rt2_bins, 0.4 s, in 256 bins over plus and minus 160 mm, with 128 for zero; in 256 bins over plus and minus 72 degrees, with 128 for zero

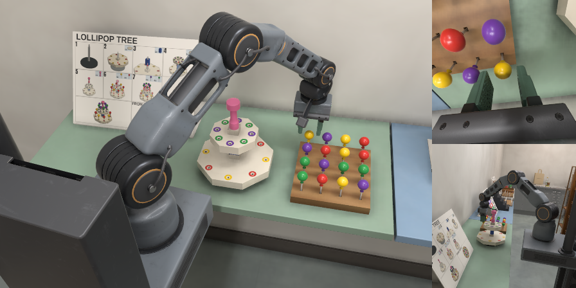R 529 -267 96, -1 1 -100, -10 100 1, 39. Base. Camera -426 -391 894, 68 30 -67, 35 -94 -6

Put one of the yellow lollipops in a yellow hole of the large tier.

0 128 127 119 128 128 129 196 128 128 128
